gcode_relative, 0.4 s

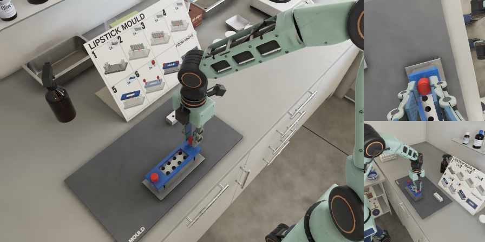R 460 64 1023, 0 0 -100, -100 -7 0, 20. Base. Camera 118 411 1785, 43 -39 -81, -67 -75 0

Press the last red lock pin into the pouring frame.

G91 G1 X-0.8 Y0.1 Z-3.5 A0.0 B0.0 C0.0 S0.0
